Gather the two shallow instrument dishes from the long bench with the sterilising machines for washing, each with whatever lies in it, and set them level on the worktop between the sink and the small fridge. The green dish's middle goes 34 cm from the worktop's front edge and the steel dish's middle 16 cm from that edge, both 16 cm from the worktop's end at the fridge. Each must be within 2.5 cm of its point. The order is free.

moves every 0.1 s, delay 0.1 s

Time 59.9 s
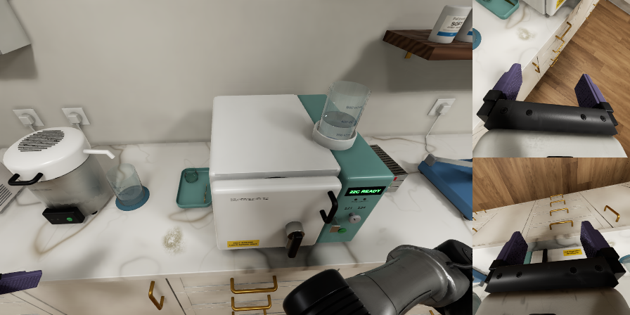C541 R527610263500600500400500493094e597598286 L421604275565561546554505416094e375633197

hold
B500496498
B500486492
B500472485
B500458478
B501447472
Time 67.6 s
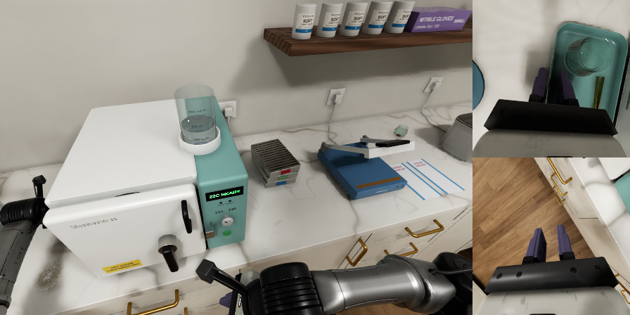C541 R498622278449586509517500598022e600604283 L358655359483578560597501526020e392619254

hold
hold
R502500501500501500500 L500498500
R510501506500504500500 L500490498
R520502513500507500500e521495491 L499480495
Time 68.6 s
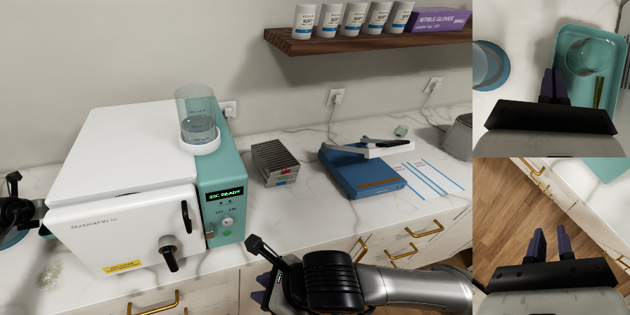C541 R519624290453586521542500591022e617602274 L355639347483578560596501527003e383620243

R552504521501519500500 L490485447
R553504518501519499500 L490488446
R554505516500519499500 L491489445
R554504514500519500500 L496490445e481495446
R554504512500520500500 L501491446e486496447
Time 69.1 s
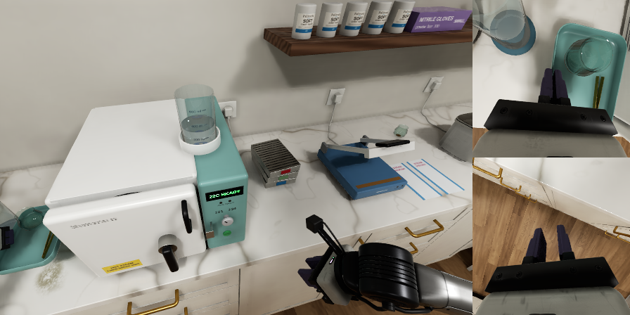C541 R546626300463586536570500571022e637597257 L351632319483578560596501527003e370621217

R553504510500519500500 L504494447e491497448
R551504508500518499500 L503496449499499500500e496500451
R541503505500514499500 L500498458
R529502503501510500500 L499499471
R514501502501505500500 L499499485500499499500
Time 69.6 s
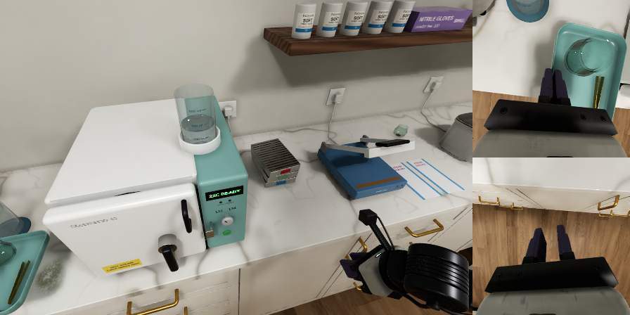C542 R570627304476586545588500547022e649590239 L353630294482578560596501527003e367621191

R505501501 L499499495
hold
hold
L500500499
R500500499 B501495505
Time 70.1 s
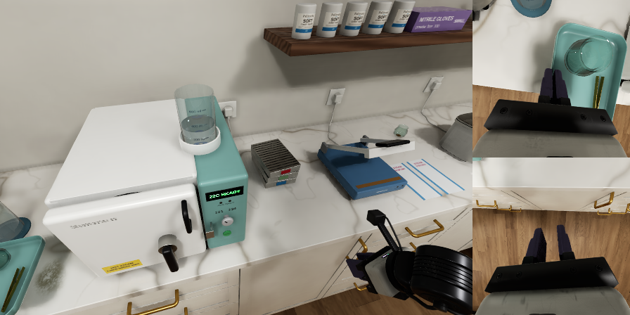C541 R573628305477586546589500545022e651588236 L352629292482578559596501528003e367621188

B502485514
B505474524
B507463534
B507453542
B507445549
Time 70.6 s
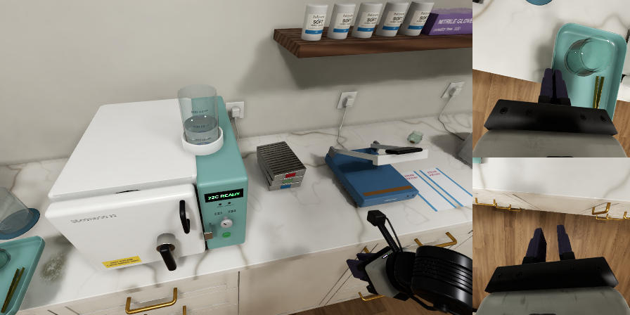C541 R573628305477586547589500545022e649588234 L352629292482578560596500528003e365622189

R501500499 B507438555
B505433560
B501430562
B498430562
B495432560
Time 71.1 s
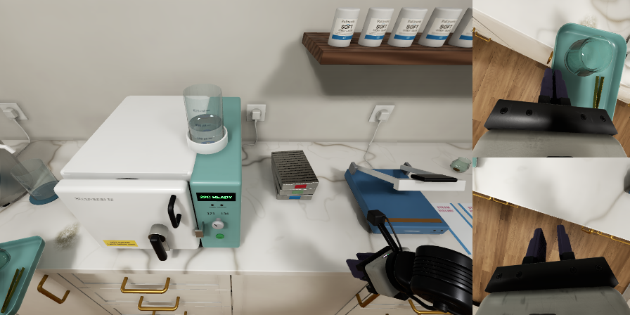C541 R573628305477586546589500545022e648588233 L352630292482578560596500528003e364622191

B493435558
B491441553
B490449547
B490459539
L498498501 B491469530
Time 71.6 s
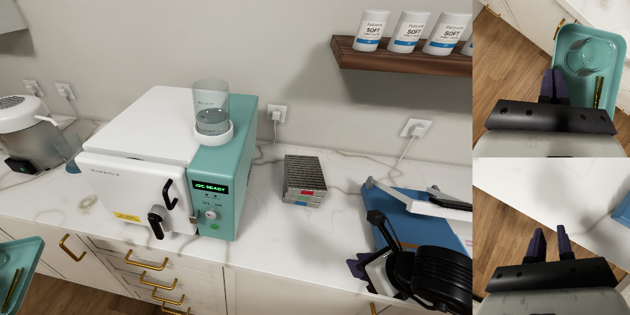C542 R573628304477586546589499545022e649588235 L353630291482578559596500528003e365622190

B494479521
B497489510
B498496502
B498495499
B497490498
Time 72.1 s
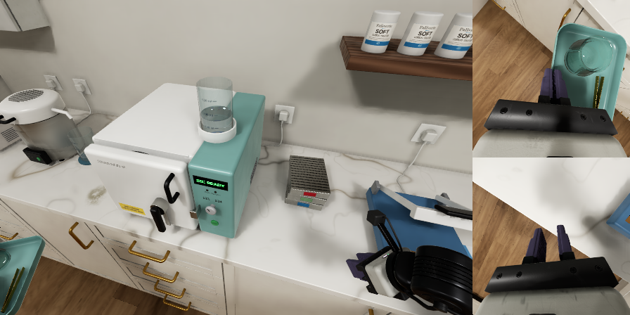C541 R573628304477586546589500545022e650588236 L352629292482578559596501528003e367622188

B495484498
B493479497
B491474496
B489470495
B488465495
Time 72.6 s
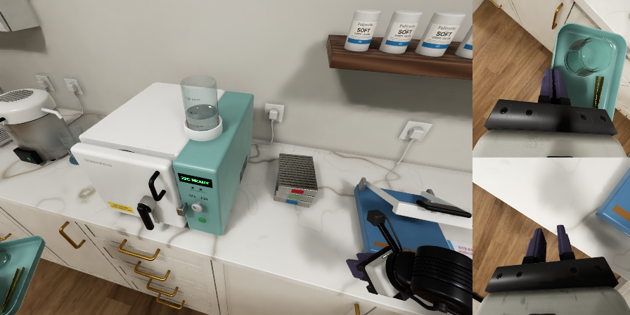C541 R573628304477586546589500545022e649588237 L352629292482578559596501528003e366622188

B487460494
B486456493
B485452493
B484449492
B483445492
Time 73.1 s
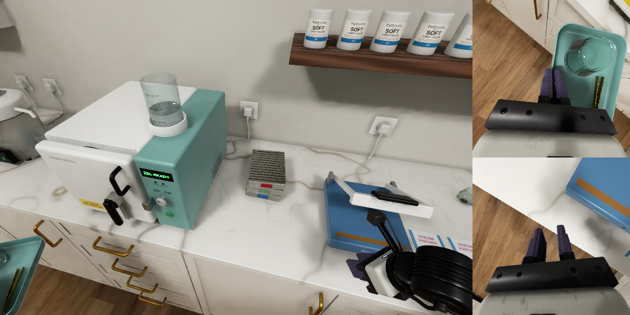C541 R573628304477586547589500545022e648588237 L352629292482578559596501528003e365621188

B482441491
B481438491
B481435490
B481432490
B481430489
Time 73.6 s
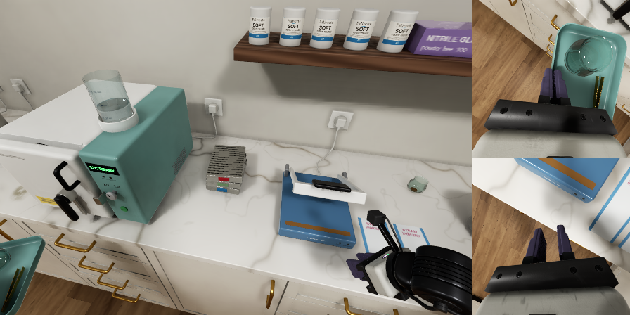C541 R573628304477586546589500545022e647588238 L352629292482579559596501528003e364621188

B481428489
B481426489
B481425489
B481424488
B482424488
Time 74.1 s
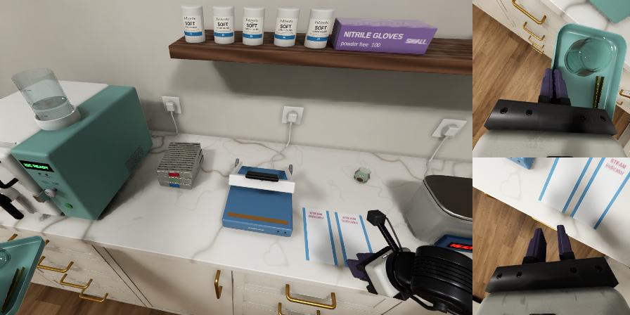C541 R573628304477586546589499545022e646588238 L353630292482578559596500528003e363621188

L500499500501500500500 B483423489
B484423489
L500500500 B484424489
B485425488
B486426489
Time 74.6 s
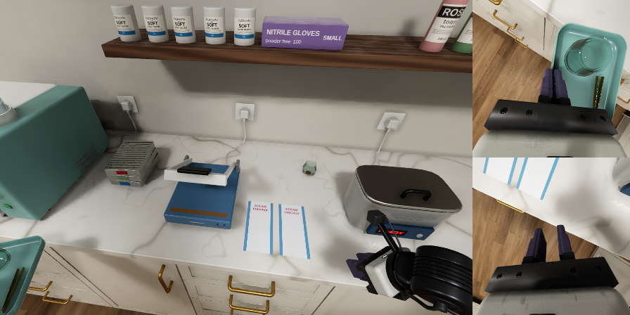C541 R573628304477586547589499545022e646588237 L353630292482578560596500528003e363622188

B487428489
B488430490
B489432490
B490435490
B491438491
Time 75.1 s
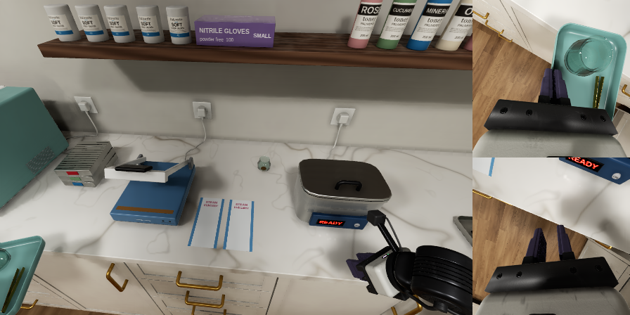C541 R573628304477586546589499545022e647588237 L353630292482578560596501528003e364622187

B492441491
B492444492
B493449492
B494453493
B495457494
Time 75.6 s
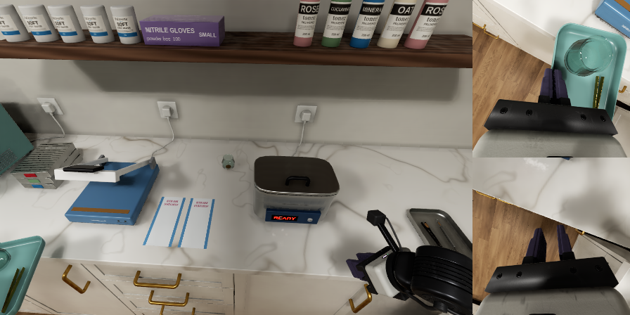C542 R573628304477586546589499545022e648588237 L353630292482578560596500528003e365622187

B496461495
B497466495
B497472495
B497477496
B498482498
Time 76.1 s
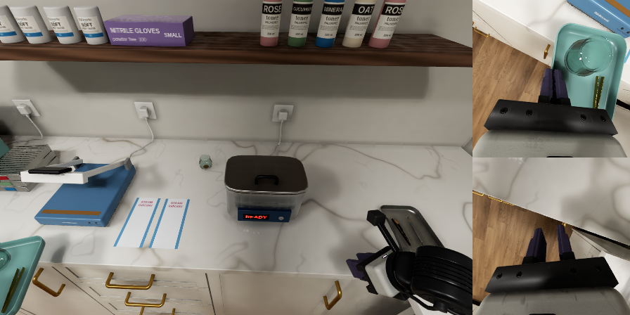C541 R573628305477586547589499545022e649588237 L353630292482578560596500528003e366622187

B499486499
B499492499
hold
hold
hold
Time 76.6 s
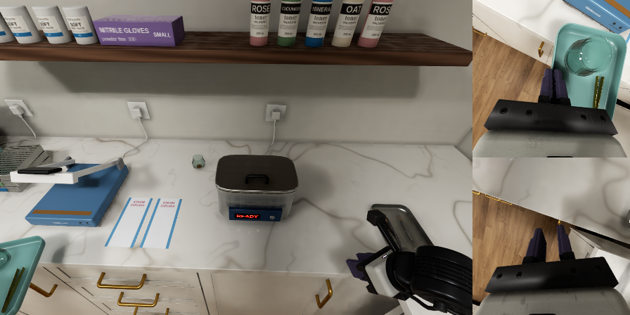C541 R573628304477586546589500545022e650588236 L353630292482578560596501528003e367622188

hold
hold
hold
hold
R509500507500503500500
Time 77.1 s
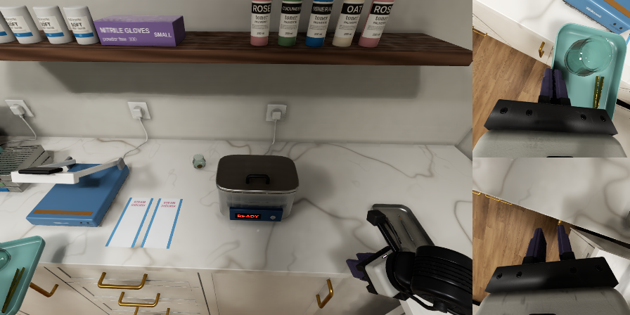C541 R573628304477586546589500545022e651588236 L353630292482578560596501528003e368622188

R520500514501507500500
R533501523502511501500
R540501528502513501500
R545500531502514501500
R547499531502514500500
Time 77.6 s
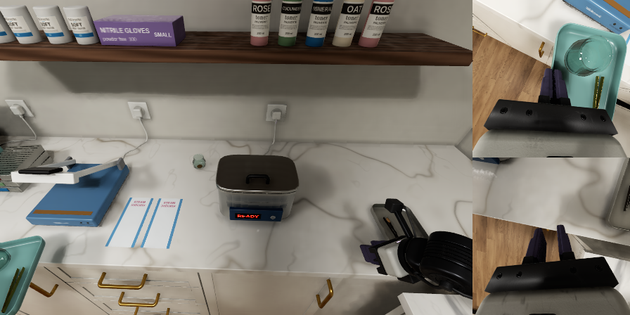C541 R587628315484584551595500530022e652587234 L353630292482578560596501528003e368622188

R548499531502514500500
R547499531502514500500
R546498530502513500500
R543498527503512500500
R535498521502509500500
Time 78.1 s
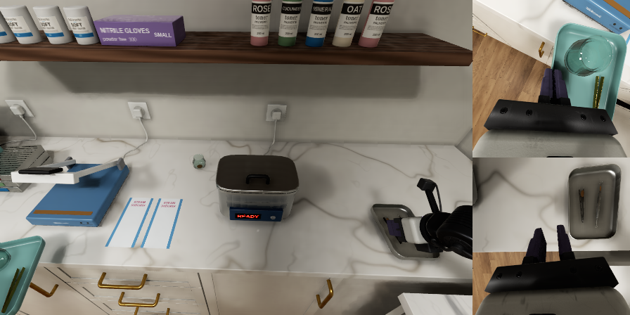C541 R611627331497583556600500506022e652586233 L353630292482578560596501528003e368622188

R525498515502506500500
R513498508501503500500
R504500503
hold
hold
hold
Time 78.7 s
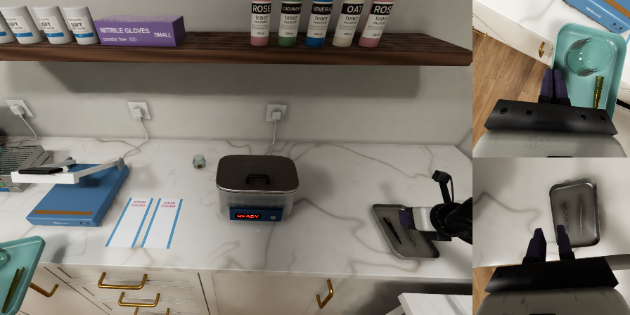C541 R620627336501581558600500498022e652587234 L353630292482578560596501528003e368622188

hold
R500507506500501500500
R500516513
R499528521e491512517
R499535524500501500500
R500540522
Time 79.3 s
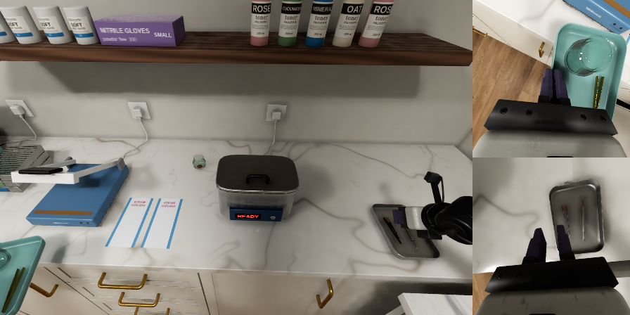C541 R620633341501582558600500498022e649590238 L353630292482578560596501528003e368622188

R500541516
R500534509
R500524504
R500517502
R501514502
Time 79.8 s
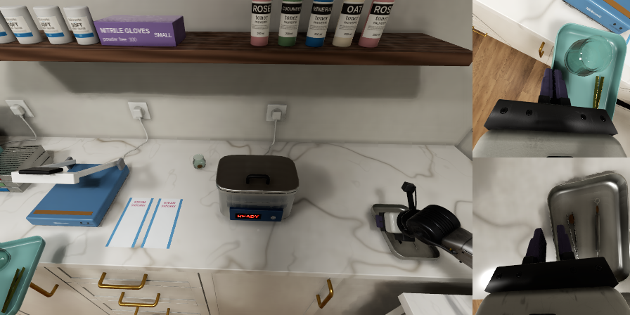C541 R620651348502582558600500497022e644598245 L353630292482578560596501528003e368622188

R500509501
hold
hold
hold
R500500500500500500478
hold
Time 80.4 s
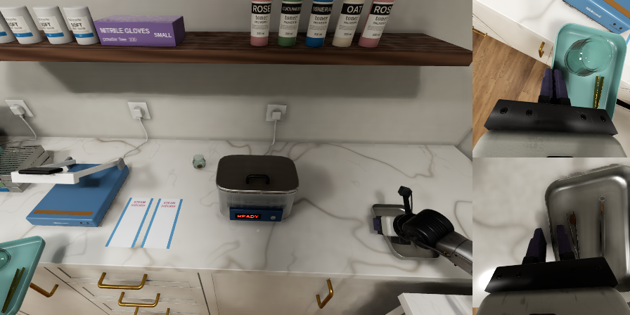C541 R620655349502582558600500497022e643600246 L353630292482578560596501528003e368622188

hold
hold
hold
hold
R500495500 L502496498
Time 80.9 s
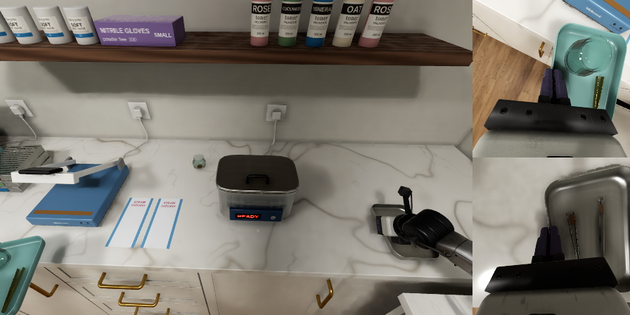C541 R620655349502581558600500497003e643600246 L353630292482578560596501528003e368622188

R500487500 L505490495500502500500
R502475498501502500500 L509481492500504500500
R504465494500504500500 L513473490500505499500
R508460486500507500500 L517467490500505499500
R512462476500512500500 L520464491500506499500
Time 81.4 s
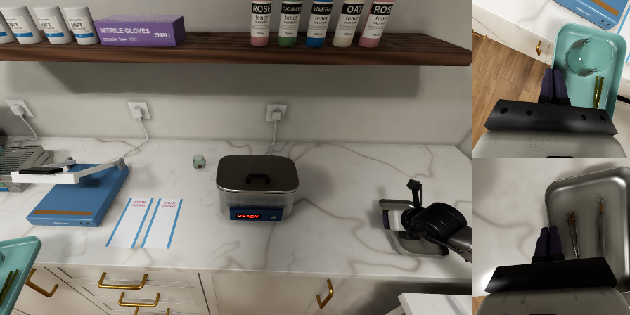C541 R621644347504581558600501493003e645596244 L357621288485578561597500523003e367620186

R514470468500515499500 L522462493500506500500
R512478464500517499500 L523462495500506500500
R506486461500517500500 L523462498500505499500
R499493458500518500500 L523462500501505499500
R497497456499518500500 L524461502501505499500
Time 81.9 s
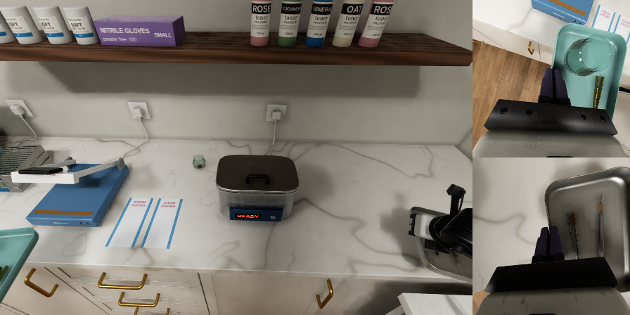C541 R626631329520581555594500466003e652587232 L368602285492578562599500513003e362612189

R499499456499518500500 L524462504500504500500
R503499458500517500500 L524464507500504500500
R505500459500517500500 L522467508500503499500
R506501465499515499500 L519473507500503499500
R504501473499511499500 L514480505
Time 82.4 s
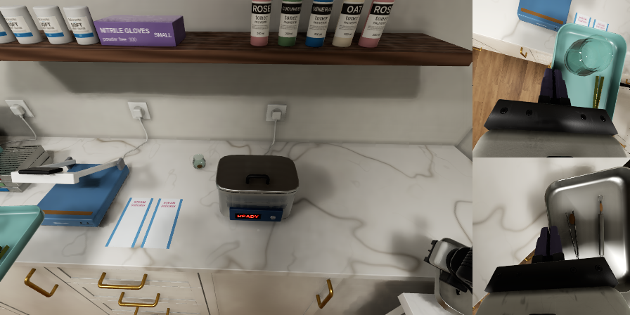C541 R627631307536581546579501439003e656579221 L380584288496578562600500507003e356592195

R503500484499507500500 L509488504
R502500493 L504494502
hold
hold
hold
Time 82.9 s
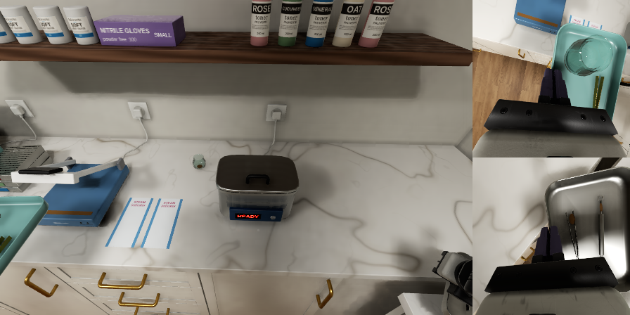C541 R628631302539581543573500432003e657576217 L383579289497578562600500505003e354581195

B500500498
B500500493
B500500486
B500500477
B500499469
B500499461
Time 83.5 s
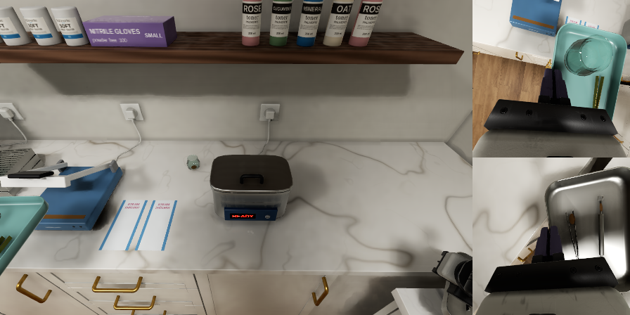C541 R628631302539582543573500432003e657576217 L383579290497578562600500505003e354581195

B500499455
B500499448
B500499441
B500499435
B501499430
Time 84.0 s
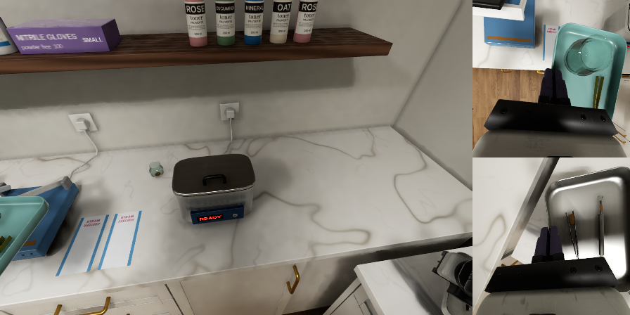C541 R628631302539581543574500432003e657576217 L383579290497578562600500505003e354581195

B501498425
B500498421
B500498418
B501498416
B501498414
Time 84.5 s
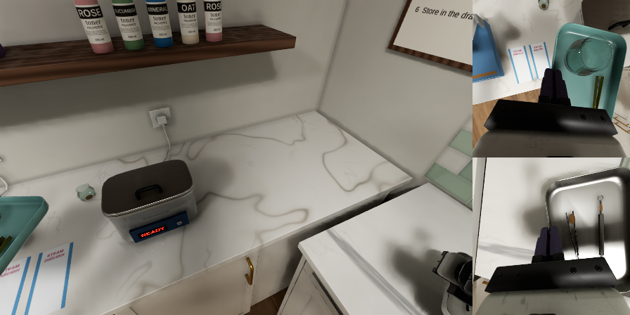C541 R628631302539581543574500432003e657576217 L383580289497578562600500505003e354581195

B501498412
B501498412
B501498412
L500499500501501500500 B501499413
B501499415
